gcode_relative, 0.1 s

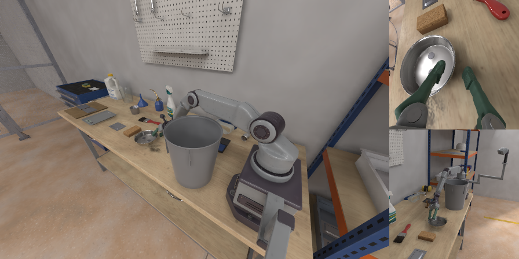R 661 -87 37, 73 10 -67, -33 -82 -47, 38. Camera 49 386 566, 45 -69 -56, -84 -55 0

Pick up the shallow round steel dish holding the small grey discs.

G91 G1 X1.1 Y0.6 Z-4.0
